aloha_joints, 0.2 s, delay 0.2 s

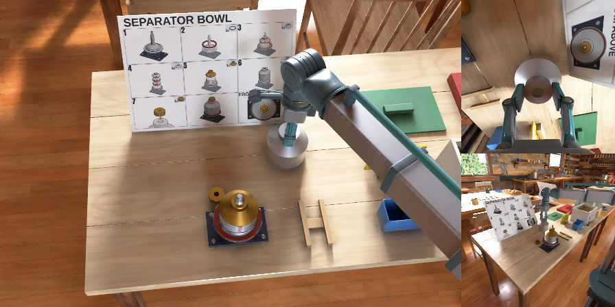R joints 62 88 149 157 0 -88 132, 411 -676 897, 0 0 -100, -23 -97 0, 49. Torso joints 664. Camera 652 -24 1942, -8 -50 -86, -99 11 2
[1.081, 1.532, 0.149, 0.157, 0.002, -1.532, 2.297, 0.51, 0.664]

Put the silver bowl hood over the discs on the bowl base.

[1.036, 1.632, 0.142, 0.150, 0.002, -1.631, 2.342, 0.41, 0.664]
